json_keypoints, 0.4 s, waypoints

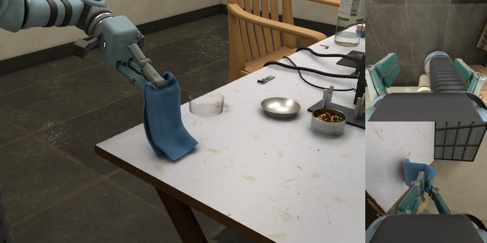R 391 -346 107, -13 -92 -37, -5 -37 93, 6. L 552 212 261, 0 0 -100, 0 -100 0, 120. Camera -106 -857 395, 66 59 -45, 67 -74 0
{"right": {"points": [406.4, -236.1, 151.1, 391.6, -341.7, 94.5, 390.2, -351.3, 118.7]}, "left": {"points": [552.1, 212.2, 380.7, 552.0, 142.3, 260.7, 552.1, 282.3, 260.7]}}

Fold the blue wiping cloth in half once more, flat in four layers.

{"right": {"points": [406.2, -246.2, 174.7, 391.3, -353.5, 121.6, 390.1, -362.0, 145.1]}, "left": {"points": [551.8, 212.0, 380.5, 551.8, 142.1, 260.4, 551.9, 282.1, 260.5]}}
